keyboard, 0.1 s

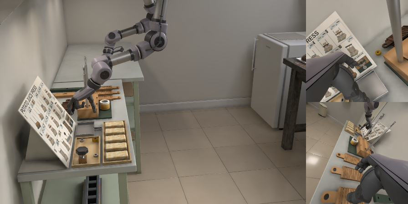R -291 660 2078, 0 100 1, -26 0 -97, 68, tips 15 5 124, 24 88 125, 5 88 126, -11 40 66, -27 37 59. L -346 660 1532, 0 100 0, 99 1 14, 92, tips 15 7 124, 25 -99 126, 5 -101 125, -11 -40 66, -27 -38 60. Base. Camera 757, -1 37 93, 100 2 0

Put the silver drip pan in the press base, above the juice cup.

L> d1 f11 x2 thumb 0 -1 0 index 0 2 0 middle 0 1 0
